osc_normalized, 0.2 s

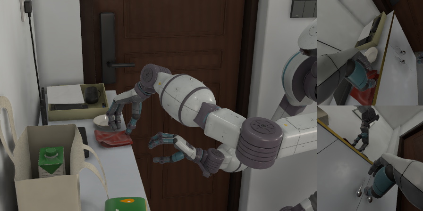R 738 -216 804, 95 -17 -27, 27 -5 96, 48, tips 21 24 153, 30 92 154, 6 93 154. L 884 -93 986, 21 11 -97, -67 74 -6, 33, tips 21 -31 153, 30 -85 154, 6 -85 155. Camera 1044 1404 1679, -18 -91 -37, -98 19 1

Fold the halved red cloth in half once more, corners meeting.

[0.000, 0.000, 0.000, 0.000, 0.000, 0.000, 0.19, 0.000, 0.000, 0.000, 0.000, 0.000, 0.000, 0.000, 0.000, 0.000, 0.008, 0.039, 0.091, -0.051, 0.099, 0.068, 0.40, -0.001, 0.008, 0.000, 0.000, 0.000, 0.000, 0.000, -0.011, 0.000]
